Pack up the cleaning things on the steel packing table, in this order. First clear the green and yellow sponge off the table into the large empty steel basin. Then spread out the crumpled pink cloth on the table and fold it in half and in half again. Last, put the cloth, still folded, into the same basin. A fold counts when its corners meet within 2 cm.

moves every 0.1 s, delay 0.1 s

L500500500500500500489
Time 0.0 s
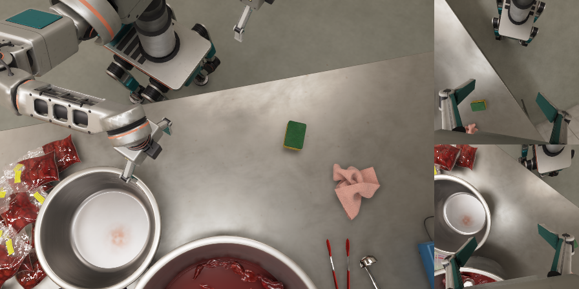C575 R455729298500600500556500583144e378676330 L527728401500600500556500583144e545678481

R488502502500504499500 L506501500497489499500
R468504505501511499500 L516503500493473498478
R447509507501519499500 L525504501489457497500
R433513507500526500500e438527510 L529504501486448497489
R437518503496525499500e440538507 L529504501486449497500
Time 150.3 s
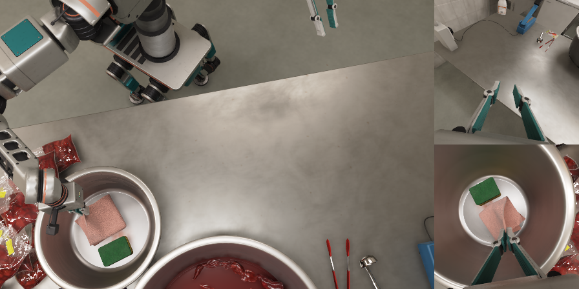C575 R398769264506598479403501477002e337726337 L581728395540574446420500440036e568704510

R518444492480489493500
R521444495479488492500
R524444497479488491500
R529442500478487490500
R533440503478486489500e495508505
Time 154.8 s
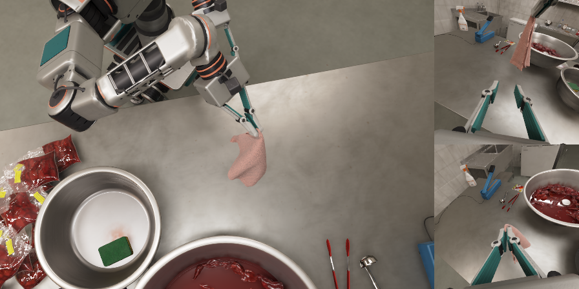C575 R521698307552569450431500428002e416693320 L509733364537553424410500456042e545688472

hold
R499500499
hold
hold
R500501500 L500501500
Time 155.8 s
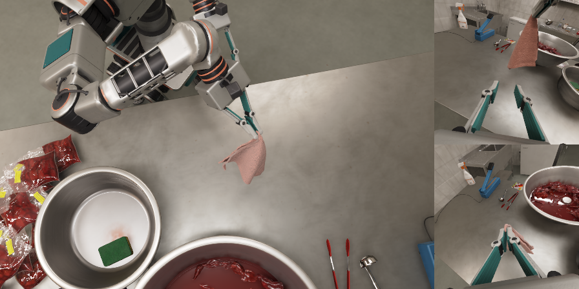C575 R522706307551570450430500428002e417699318 L509739364536554424410499456042e548696469

R502535498501500501500e505531490 L501532499e511535487
R502533499e506531490 L501531499500500501500e512534487
R502531500500500501500e507532489 L501530500e512533486
R501532500500500501500e507534488 L500532500e512534484
R500531500e507534487 L500531500e511533483
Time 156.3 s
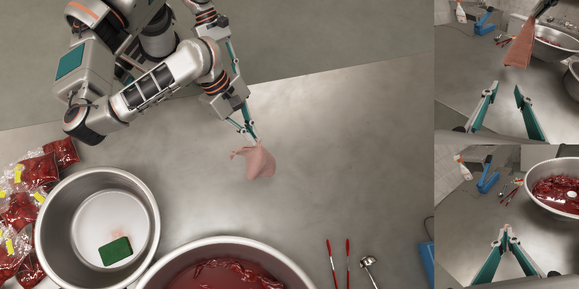C575 R523719306550571451431500428002e419712314 L510752364536555425410499456042e553710464

R498528501500500500500e506533487 L499529500500500499500e510530483
R497521502e505529489 L498523501e508525484
R496511503499500499500e504523491 L497514502499500498500e506518486
R495501503499500499500 L497504502
hold
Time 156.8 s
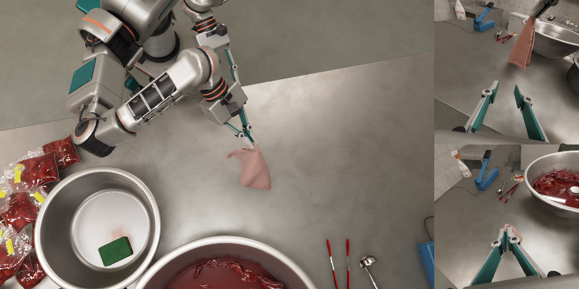C575 R522727307551570451431500428002e421722310 L509760364537554424410500456042e556719459

L499498501
hold
R500502500500501500500 L499502500500500500500
hold
R501502499
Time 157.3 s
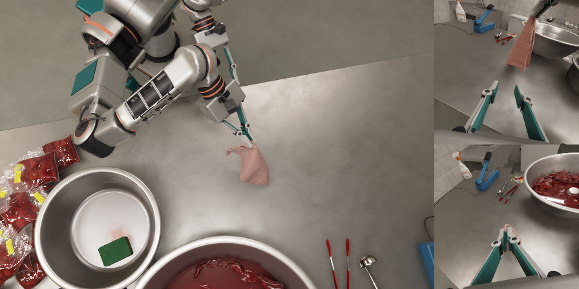C575 R521726307551570450430500428002e421722310 L509760364537553424410500456042e556719458

hold
hold
R501502499500500500500
hold
hold
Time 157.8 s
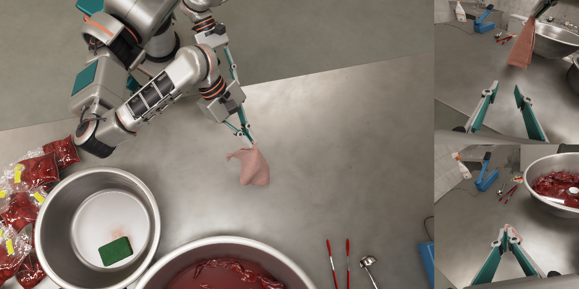C575 R521726307551570450430500428002e421722310 L509760364537553424410500456042e556719458

L500500500
hold
hold
hold
hold
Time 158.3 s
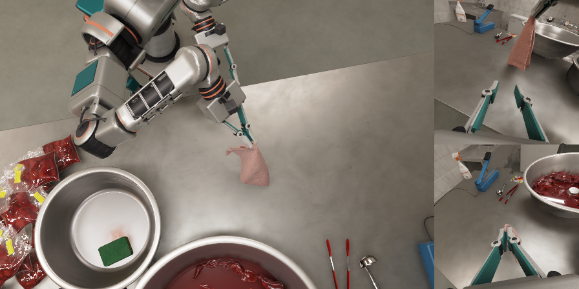C575 R521726307551570450430500428002e421722310 L509760364537553424410500456042e556719458

hold
hold
hold
hold
hold
